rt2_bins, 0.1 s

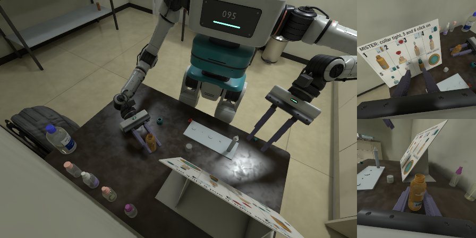R 534 -120 35, 41 86 -31, 90 -43 0, 41. L 481 223 251, 58 -27 -77, -43 -90 0, 40. Base. Camera 828 73 695, -58 -19 -79, -38 92 6

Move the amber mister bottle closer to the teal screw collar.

0 128 128 128 128 128 128 128 128 128 128 128 128 128 176 128 128 128
